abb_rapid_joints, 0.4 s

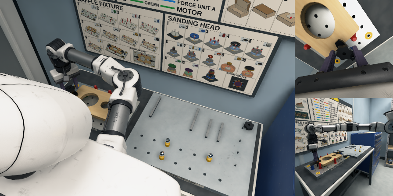R joints -7 95 -93 76 -84 88 -156, 674 430 98, 0 0 -100, -86 52 0, 48. Torso joints 556. Base. Camera 97 -208 887, 62 27 -74, 39 -92 0
MoveAbsJ [-6.8,94.9,-93.2,75.9,-84.4,88.0,-156.4], vmax, fine, tool0;
g_MoveTo 47.7;
Set_torso [555.9];
Set_base [0.0,0.0,0.0];

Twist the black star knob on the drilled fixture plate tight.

MoveAbsJ [-6.9,94.9,-93.1,75.9,-84.5,88.0,-159.1], vmax, fine, tool0;
g_MoveTo 24.7;
